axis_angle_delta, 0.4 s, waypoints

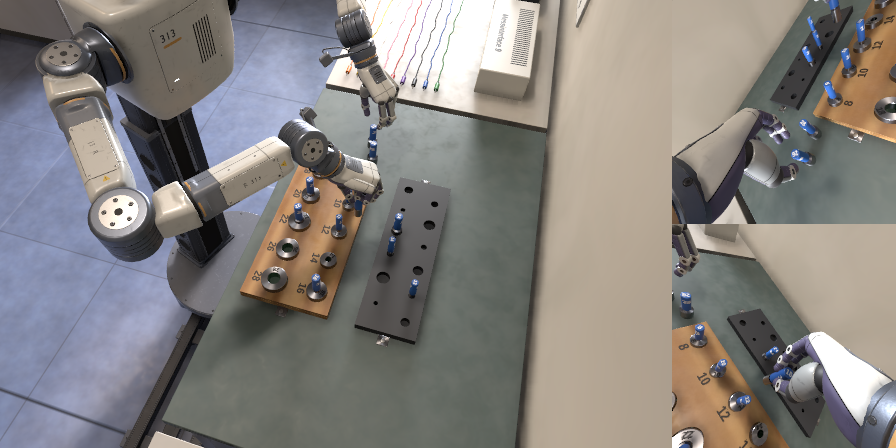R 555 16 164, 2 1 -100, 70 71 2, 9, tips 15 34 124, 24 56 125, 6 60 125, -11 43 56, -22 42 51. L 412 289 104, 0 0 -100, -97 22 0, 40, tips 15 -19 124, 23 -75 125, 6 -74 125, -10 -40 66, -21 -40 59. Camera 921 -539 1009, -35 46 -82, 80 61 0

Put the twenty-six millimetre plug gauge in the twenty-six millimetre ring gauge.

right position: -14.9 8.1 -1.1; rotation: 0.03 -0.01 1.00 14.4; gripper: 0.0; thumb: 0.2 1.4 -0.5; index: -0.2 -0.6 -0.2; middle: 0.1 -0.6 -0.2; ring: 0.0 0.0 0.0; little: 0.1 -0.1 0.1
left position: 0.0 0.0 0.0; gripper: 4.0; thumb: 0.0 0.0 0.0; index: 0.0 0.0 0.0; middle: 0.0 0.0 0.0; ring: 0.0 0.0 0.0; little: 0.0 0.0 0.0
